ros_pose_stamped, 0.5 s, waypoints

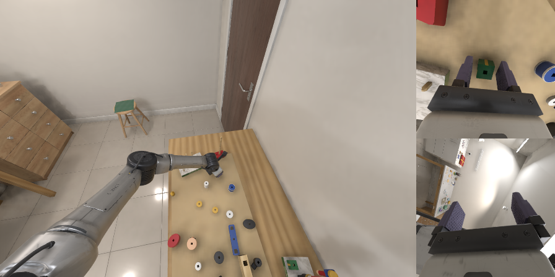R -157 -241 988, -85 49 -20, -41 -35 84, 94. L 597 149 36, 24 -13 -96, -49 -87 0, 48. Base. Head 25 51. Camera 229 32 833, 57 27 -78, 43 -90 0
right_pose: {position: {x: -0.1570, y: -0.2410, z: 0.9883}, orientation: {x: 0.551, y: -0.545, z: -0.611, w: 0.159}}
right_gripper: {position: 0.0940}
left_pose: {position: {x: 0.5967, y: 0.1487, z: 0.0361}, orientation: {x: 0.958, y: -0.251, z: 0.133, w: 0.035}}
left_gripper: {position: 0.0482}
base: {forward: 0.0000, left: 0.0000, turn_left: 0.000}
head: {pan: 0.441, tilt: 0.891}

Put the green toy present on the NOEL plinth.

right_pose: {position: {x: -0.1569, y: -0.2412, z: 0.9883}, orientation: {x: 0.550, y: -0.547, z: -0.611, w: 0.157}}
left_pose: {position: {x: 0.5967, y: 0.1489, z: 0.0358}, orientation: {x: 0.958, y: -0.251, z: 0.133, w: 0.034}}
left_gripper: {position: 0.0242}
base: {forward: 0.0001, left: 0.0000, turn_left: 0.000}
